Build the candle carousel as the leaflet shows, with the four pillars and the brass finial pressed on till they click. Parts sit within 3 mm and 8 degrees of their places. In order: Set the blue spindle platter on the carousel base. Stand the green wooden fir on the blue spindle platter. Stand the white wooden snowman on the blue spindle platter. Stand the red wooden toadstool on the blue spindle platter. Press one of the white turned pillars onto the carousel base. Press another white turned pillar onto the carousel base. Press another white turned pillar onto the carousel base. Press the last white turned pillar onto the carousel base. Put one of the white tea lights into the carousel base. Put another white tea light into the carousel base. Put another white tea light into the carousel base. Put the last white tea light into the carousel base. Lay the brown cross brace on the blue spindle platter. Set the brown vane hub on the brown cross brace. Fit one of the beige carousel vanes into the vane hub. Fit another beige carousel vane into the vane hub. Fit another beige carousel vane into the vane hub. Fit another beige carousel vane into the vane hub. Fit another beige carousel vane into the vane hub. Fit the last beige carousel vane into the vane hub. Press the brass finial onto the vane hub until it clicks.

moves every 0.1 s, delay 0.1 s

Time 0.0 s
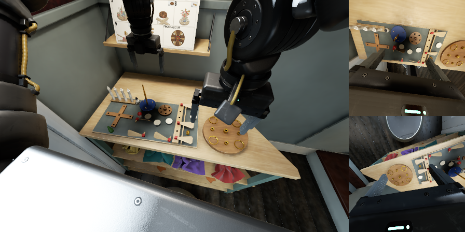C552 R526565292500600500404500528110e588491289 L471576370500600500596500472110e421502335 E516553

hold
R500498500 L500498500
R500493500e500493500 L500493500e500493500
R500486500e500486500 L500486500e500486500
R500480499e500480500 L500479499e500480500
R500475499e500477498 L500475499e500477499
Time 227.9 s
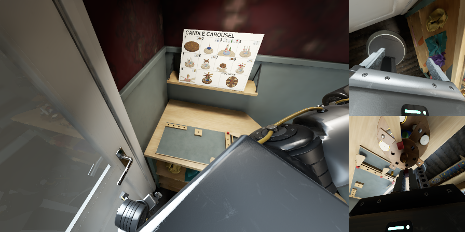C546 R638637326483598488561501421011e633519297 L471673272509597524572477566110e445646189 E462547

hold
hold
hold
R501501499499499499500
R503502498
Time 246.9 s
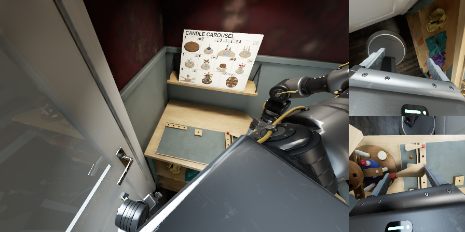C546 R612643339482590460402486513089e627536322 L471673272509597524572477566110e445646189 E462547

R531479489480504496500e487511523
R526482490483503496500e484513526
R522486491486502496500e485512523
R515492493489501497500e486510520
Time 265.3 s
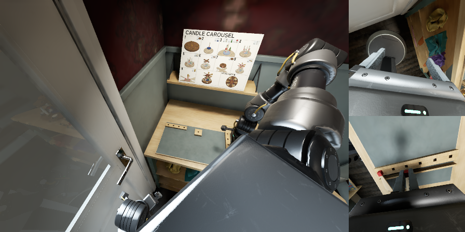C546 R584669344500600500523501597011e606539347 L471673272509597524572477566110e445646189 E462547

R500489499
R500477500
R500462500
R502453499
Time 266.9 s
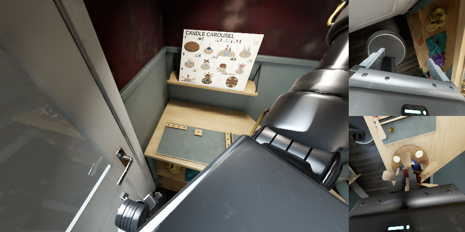C546 R629630334504600498522501597011e602502333 L472673272509597524572477566110e445646189 E462547

R545501490499500498500
R536511492
R523520495
R513522497
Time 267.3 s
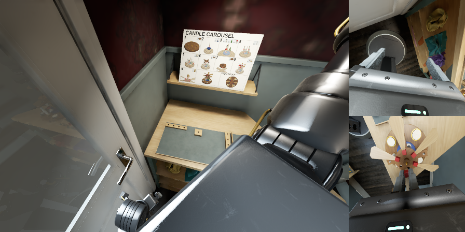C546 R649631330506600497522501597011e610509331 L471673272509597524572477566110e445646189 E462547

R505518499500500499500
R501512500
R499506500
R499503499
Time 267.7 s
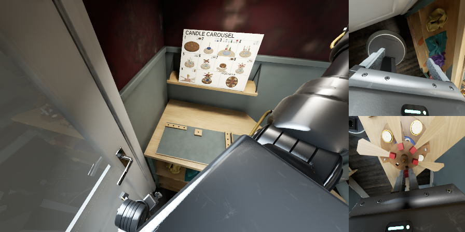C546 R651638329506600497523502597011e612514331 L471673272509597524572477566110e445646189 E462547

hold
hold
hold
R500501501500498500500
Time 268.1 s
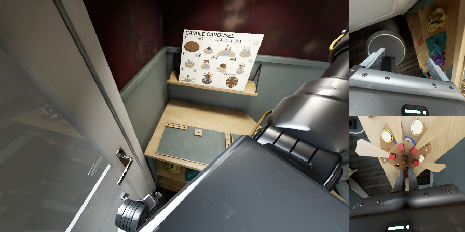C546 R651638329507600497522501597011e613515331 L471673272509597524572477566110e445646189 E462547

R500501502
R500502502500498500500
R500503501
R500505500
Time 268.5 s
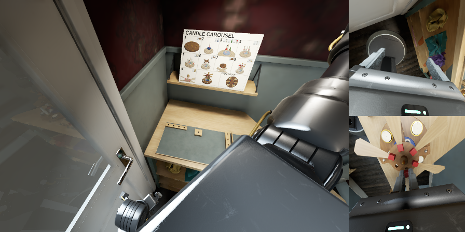C546 R651639330507600497520501598011e613516331 L471673272509597524572477566110e445646189 E462547

R500506500
R500506500500501500500
R500506500
R499506500500502500500
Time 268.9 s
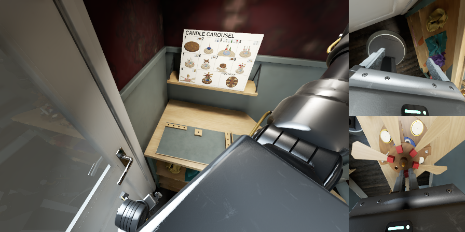C546 R651642330506600497521502598011e614517332 L471673272509597524572477566110e445646189 E462547

R499506499
R499504500500501500500
R499503500
hold
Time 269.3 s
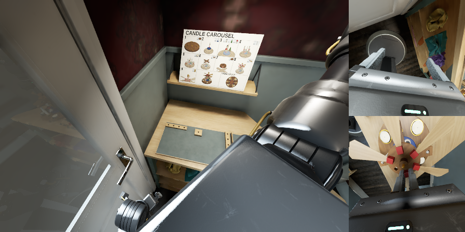C546 R651643330507600497522502597011e614519332 L472673272509597524572477566110e445646189 E462547

hold
R499501500500500500514
R499501500500500500507
hold
hold
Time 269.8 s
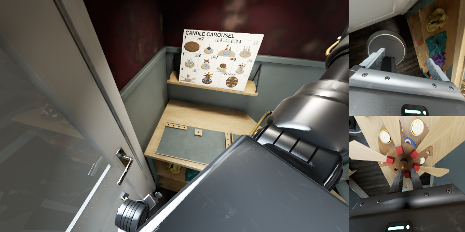C546 R651644330507600497522502597025e614519332 L471673272509597524572477566110e445646189 E462547

hold
hold
R499493500
R498483500
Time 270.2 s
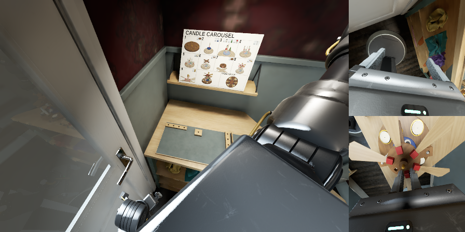C546 R651643330507600497522502597018e614518332 L471673272509597524572477566110e445646189 E462547

R490472499
R477464497500500501500
R462470495501500501504
R450487494501501501500
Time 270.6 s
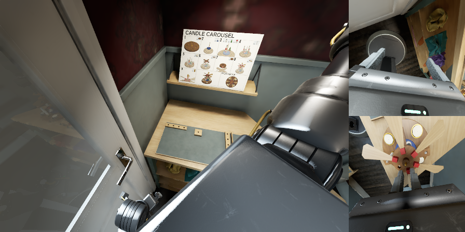C546 R647634329506600497522502597018e609509331 L471673272509597524572477566110e445646189 E462547

R444504494500501502500
R444513497500500502500
R444516498500500502497
R442516496501500502500
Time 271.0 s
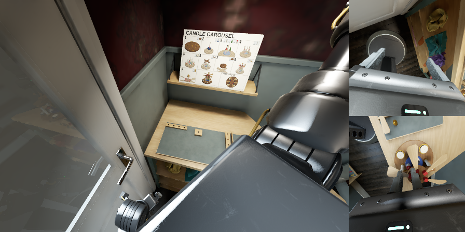C546 R623633327504600498523501597022e603503333 L471673272509597524572477566110e445646189 E462547

R442515495501500502500
R441515495501501502500
R442518495
R445522494500500502500e502532518
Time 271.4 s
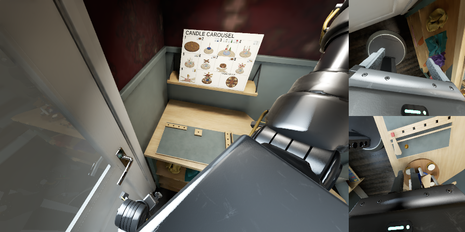C546 R599640325502600499524500597019e603510338 L472673272509597524572477566110e445646189 E462547

R455527495500500502500e506540517
R467530496e511545512
R478533497e515548506
R487533498
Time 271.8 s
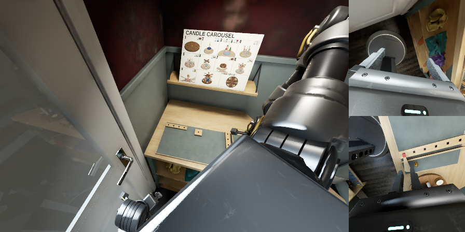C546 R582651323501600499524501597019e607527343 L472673272509597524572477566110e445646188 E462547

R492533498
R497531500
R500526500
R500517500
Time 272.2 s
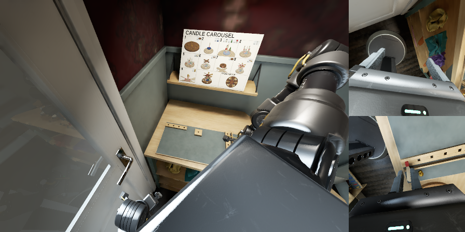C546 R580664323500600499524501597019e614544340 L471673272509597524572477566110e445646189 E462547

R500508500
R499503500501500500500
hold
hold
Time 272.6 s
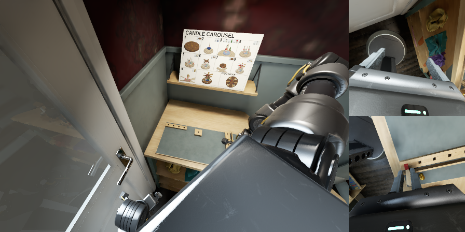C546 R580668323500600500524500597019e615547339 L471673272509597524572477566110e445646189 E462547

hold
R500508500
R499516501
R498521500
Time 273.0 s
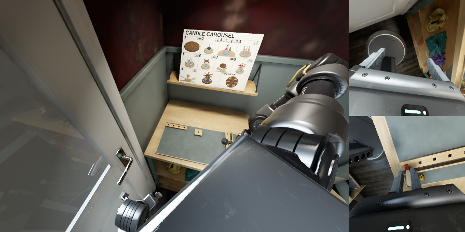C546 R580670323500600500524500597019e617551337 L472673272509597524572477566110e446646189 E462547

R499520500
R500515500
R500509500
hold
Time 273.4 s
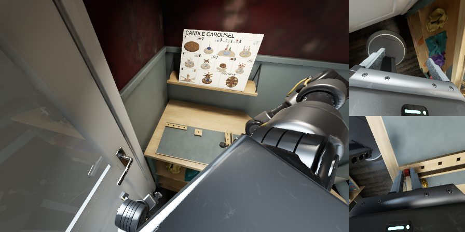C546 R579677323500600500524500597019e619558334 L471673272509597524572477566110e445646189 E462547

hold
hold
R500500500500500500481
hold
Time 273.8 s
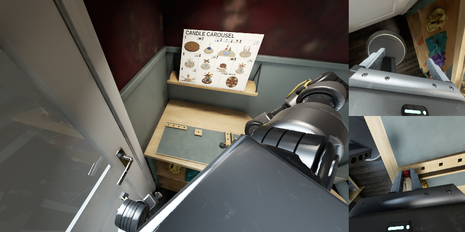C546 R579678323500600500524500597019e620559334 L472673272509597524572477566110e445646189 E462547

hold
hold
R500497500
R500491500
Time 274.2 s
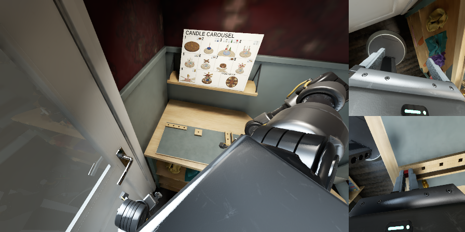C546 R579677323500600500524500597011e619559334 L471673272509597524572477566110e445646189 E462547

R500485501
R500481501
R500483501
R500487500
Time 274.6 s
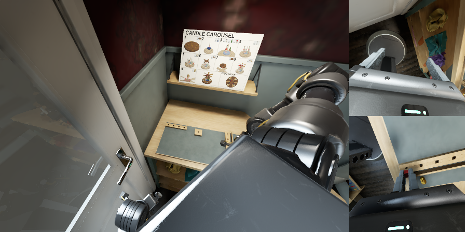C546 R579672323500600500524500597011e617553337 L471673272509597524572477566110e445646189 E462547

R500493499
hold
hold
hold
R499489500
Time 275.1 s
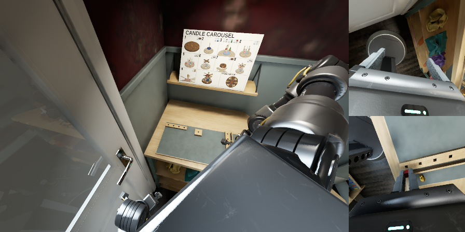C546 R579669323500600500524500597011e616548338 L471673272509597524572477566110e445646189 E462547

R499477500
R503463500500502500500
R510455500499505500500
R522455500499509500500
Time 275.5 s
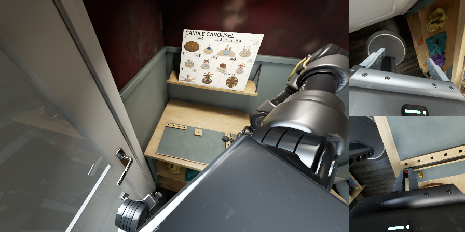C546 R579661323500600500525500597011e611538342 L471673272509597524572477566110e445646189 E462547

R532462500499514501500
R543471500500519501500e488456490
R549478500499521500500e493468489
R554483501499523499500e498478489
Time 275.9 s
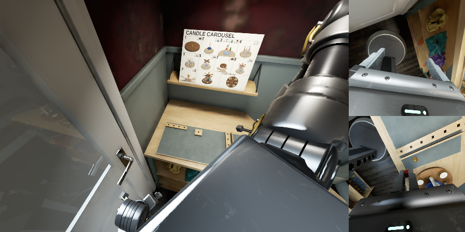C546 R594644323500600499546501589011e603512340 L472673272509597524572477566110e446646189 E462547

R553486502499523499500
R555486501499523499500
R555486500499523499500
R555486500499523499500
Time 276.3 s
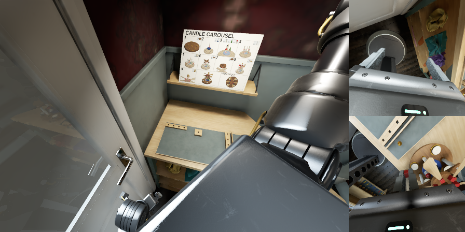C546 R616638324500600497572502570011e604507335 L472673272509597524572477566110e445646189 E462547

R555486500499523499500
R554488500499522499500
R549493501499520499500
R534504500499515499500
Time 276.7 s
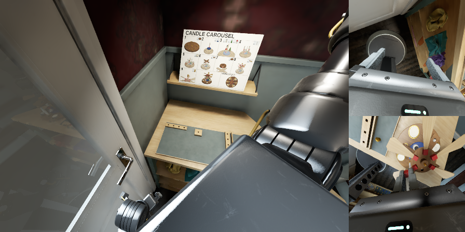C546 R638633324499600496590502543011e609508331 L471673272509597524572477566110e445646189 E462547

R520514499500509499500
R508516499
R503511500500501499500
R500506500
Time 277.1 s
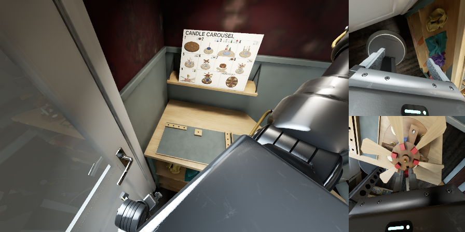C546 R646637324499600495594502533011e612514331 L471673272509597524572477566110e445646189 E462547

R500503500
hold
hold
hold
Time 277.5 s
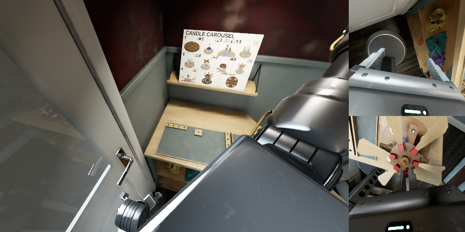C546 R646639324500600495595501532011e613514331 L471673272509597524572477566110e445646189 E462547

R500501501499500499500
R501502501498500497500
R501503501
R500504500
R500505500
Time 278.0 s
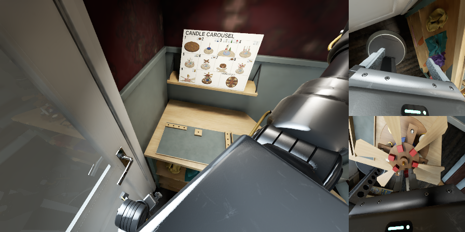C546 R647640325503600493595500532011e612515332 L472673272509597524572477566110e445646189 E462547

R500506500
R500507500500501500500
R498508501500502500500
R498510501500503500500
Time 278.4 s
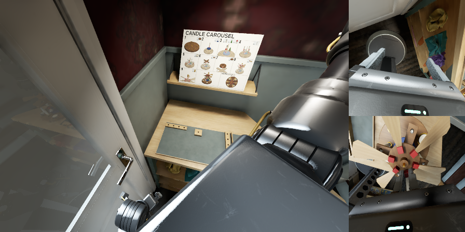C546 R647641325503600493595499532011e613517333 L472673273509597524571477566110e446646189 E462547

R498512502
R499512503501502501500
hold
hold
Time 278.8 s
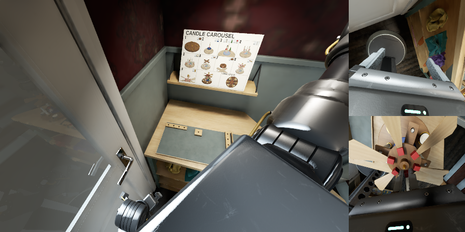C546 R646644324502600493596500529011e614518332 L471673272509597524572477566110e445646188 E462547

hold
hold
hold
R500502501500500500515
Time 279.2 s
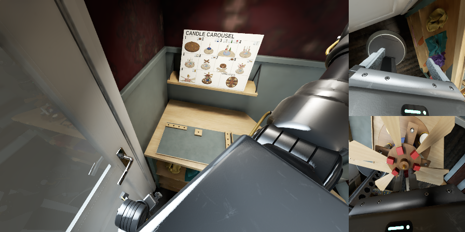C546 R646644325503600493596499528011e614518332 L472673272509597524572477566110e446646189 E462547

R500502501500500500507
hold
hold
hold
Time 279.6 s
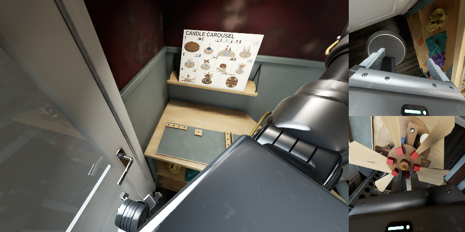C546 R646644325503600493596499528018e614519332 L472673272509597524572477566110e445646189 E462547

hold
R500494500500499500500
R499483500
R490471501500496500500
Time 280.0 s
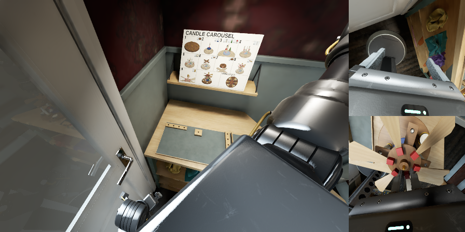C546 R646643325503600493596499529018e613516332 L471673272509597524572477566110e445646189 E462547

R475462503501490501500
R460469505501483502514
R448488506501477502500
R442506506501474502500
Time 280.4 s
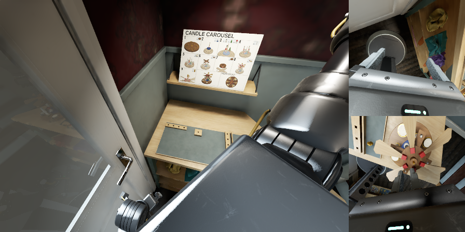C546 R635631326502600495589500545020e604504333 L472673272509597524572477566110e445646189 E462547

R442514506502474502500e486501513
R444517506502475503500e490507514
R444520506502475502500
R450524505501478502500
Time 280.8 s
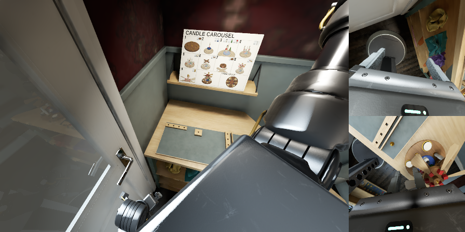C546 R611636328501600498567501574032e599506338 L471673272509597524572477566110e445646188 E462547

R460528504501483501500
R473531504501488501500
R484533503501492501500
R492534502
